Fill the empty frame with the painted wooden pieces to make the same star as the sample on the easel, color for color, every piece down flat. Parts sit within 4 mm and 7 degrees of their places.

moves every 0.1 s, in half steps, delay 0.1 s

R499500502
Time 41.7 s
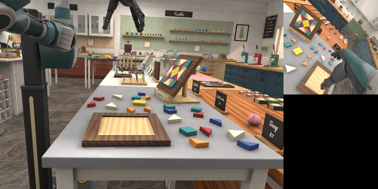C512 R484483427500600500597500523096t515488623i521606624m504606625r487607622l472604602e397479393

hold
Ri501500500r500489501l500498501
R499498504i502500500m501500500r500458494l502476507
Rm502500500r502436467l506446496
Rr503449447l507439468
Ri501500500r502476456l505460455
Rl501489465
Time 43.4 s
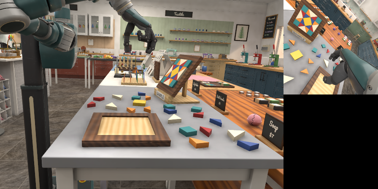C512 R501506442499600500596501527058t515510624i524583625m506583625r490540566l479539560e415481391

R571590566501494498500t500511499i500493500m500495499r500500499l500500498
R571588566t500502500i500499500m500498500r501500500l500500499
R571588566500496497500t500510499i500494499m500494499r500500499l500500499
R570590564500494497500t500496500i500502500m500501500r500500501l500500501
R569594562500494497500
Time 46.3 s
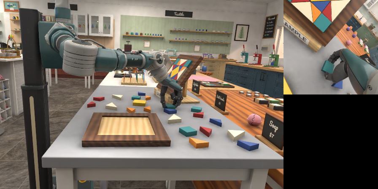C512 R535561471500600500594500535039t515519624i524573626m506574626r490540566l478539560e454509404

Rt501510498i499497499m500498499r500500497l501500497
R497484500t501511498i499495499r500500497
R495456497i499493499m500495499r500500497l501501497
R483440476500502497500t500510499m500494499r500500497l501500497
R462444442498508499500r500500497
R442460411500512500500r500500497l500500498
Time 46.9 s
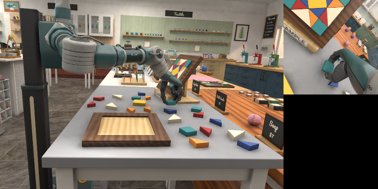C512 R532551465501600500594500533037t515521624i523573625m507573625r490540561l479539555e448503400

R431478393502514501500
R426494385500516500500t501511498m500496499r500501497l500500498
R427500384500518500500
R427502384500516500500l500501498e389410491
R430500383500516500500
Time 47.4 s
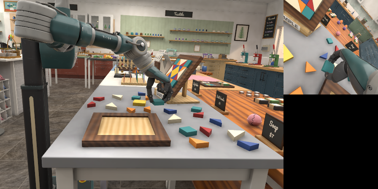C512 R514549436501600500598499520037t515521624i523573625m507573625r490541558l479540552e419479392

R440502397500514500500r499501499
R459508425499510502500
R478512458499506502500l500501499
Rr500501499
hold
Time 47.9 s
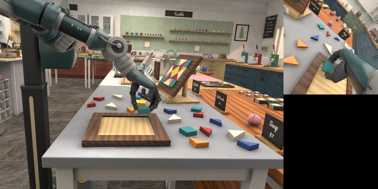C512 R504551418501600500599499512037t515521624i523573625m507573625r490542556l478541551e407469394

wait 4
R498500503
hold
hold
hold
R498506503500502500500
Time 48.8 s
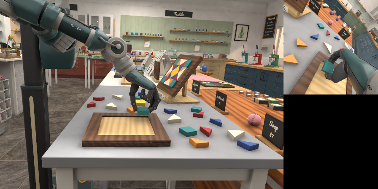C512 R504551419500600500599500512037t515521624i523573625m507573625r490542556l478542551e407470394

R498514503500504500500
R498526506500504500500
R498532506
R501524508
R505508511
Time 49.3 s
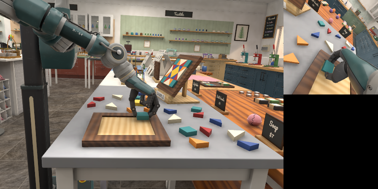C512 R504557420500600500600500509037t515521624i523573625m507573625r490542556l478542551e410472393

R505500511
R501498508
R501498506
R499498504
hold
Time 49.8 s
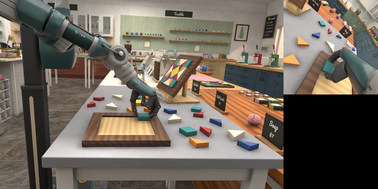C512 R505557421500600500600500509037t515521624i523573625m507573625r490542556l478542551e411473393

hold
Rt501506499i500497500m500498500
Rt501500500i501500500m500499500
Rt500499500i500501500m500501500
Rt500498500i500502500m500502500
Rt500498500i499502500m500503500
